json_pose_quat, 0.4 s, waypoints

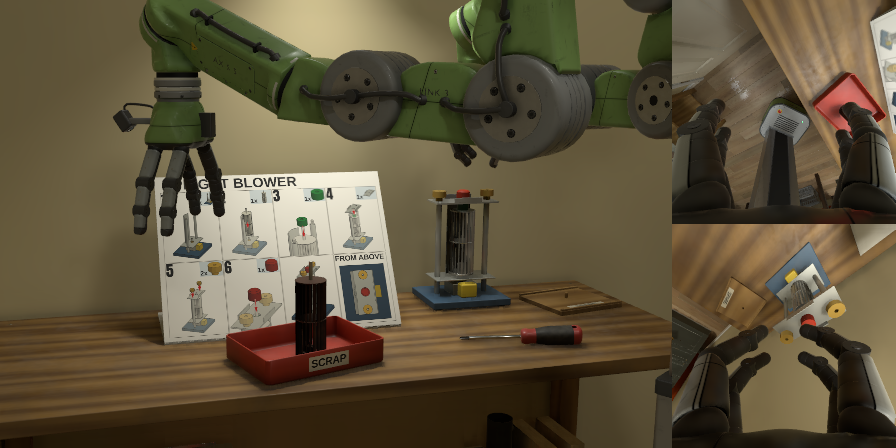R 516 -415 1146, 10 -30 -95, 94 33 0, 34, tips 18 -25 147, 18 25 146, -18 25 146, -18 -25 146. L 516 280 1116, 0 0 -100, 45 -89 0, 126, tips 18 74 147, 18 -74 147, -18 -74 147, -18 74 147. Base. Camera -372 916 1298, 68 -71 -18, -72 -69 0
{"right": {"position": [0.516, -0.415, 1.146], "rotation": [0.128, 0.572, 0.805, -0.093], "gripper": 0.034, "thumb": [0.018, -0.025, 0.147], "index": [0.018, 0.025, 0.146], "middle": [-0.018, 0.025, 0.146], "ring": [-0.018, -0.025, 0.146]}, "left": {"position": [0.516, 0.280, 1.116], "rotation": [0.001, 0.973, 0.229, -0.001], "gripper": 0.126, "thumb": [0.018, 0.074, 0.147], "index": [0.018, -0.074, 0.147], "middle": [-0.018, -0.074, 0.147], "ring": [-0.018, 0.074, 0.147]}, "base": [0.000, 0.000, 0.000]}

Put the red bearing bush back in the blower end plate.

{"done": true}
